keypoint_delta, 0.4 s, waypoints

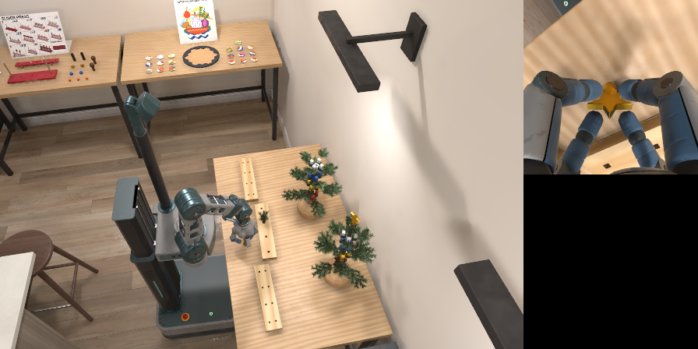R -98 1615 919, 0 100 1, 93 0 37, 33, tips 0 -26 157, 26 0 157, 0 26 157, -26 0 157. Base. Camera 1665, -1 77 63, 100 1 0

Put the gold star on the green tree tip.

R500500500514500506485500494t500509500i491500500m500492500r507500500 B500500500
